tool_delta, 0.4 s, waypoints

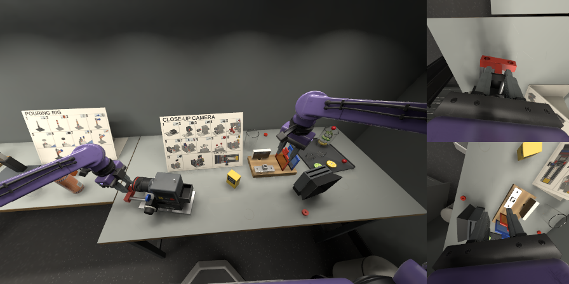R 283 426 359, 1 100 -1, -68 1 74, 37. L -378 575 299, 17 99 -2, 12 0 99, 29. Base. Camera 1537, 0 71 70, 100 0 0

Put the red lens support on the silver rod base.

R500500500500500499500 L489500501500500500490 B500500500
